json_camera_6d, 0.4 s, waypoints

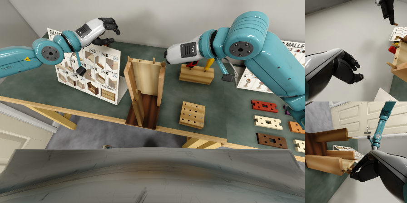R 70 -146 456, -7 -21 98, -99 10 -5, 0, tips 15 38 125, 16 56 127, 7 44 67. L -148 -250 505, 42 -26 87, -62 63 48, 21, tips 15 -29 124, 21 -65 126, 4 -65 126. Base. Head 0 62. Camera 1478, 0 -47 -88
{"right": {"position": [0.070, -0.146, 0.456], "rotation": [0.085, 0.973, 0.213, -0.994, 0.099, -0.053], "gripper": 0.000, "thumb": [0.015, 0.038, 0.125], "index": [0.016, 0.056, 0.127], "middle": [0.007, 0.044, 0.067]}, "left": {"position": [-0.148, -0.250, 0.505], "rotation": [0.668, 0.737, -0.101, -0.617, 0.625, 0.478], "gripper": 0.021, "thumb": [0.015, -0.029, 0.124], "index": [0.021, -0.065, 0.126], "middle": [0.004, -0.065, 0.126]}, "base": [0.000, 0.000, 0.000], "head": [0.000, 1.084]}

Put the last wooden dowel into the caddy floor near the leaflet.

{"right": {"position": [-0.046, -0.185, 0.499], "rotation": [0.161, 0.963, 0.216, -0.978, 0.185, -0.099], "gripper": 0.000, "thumb": [0.017, 0.045, 0.123], "index": [0.017, 0.048, 0.124], "middle": [0.007, 0.044, 0.067]}, "left": {"position": [-0.148, -0.249, 0.504], "rotation": [0.668, 0.737, -0.101, -0.617, 0.625, 0.478], "gripper": 0.021, "thumb": [0.015, -0.029, 0.124], "index": [0.021, -0.065, 0.126], "middle": [0.004, -0.065, 0.126]}, "base": [0.000, 0.000, 0.000], "head": [0.001, 1.083]}
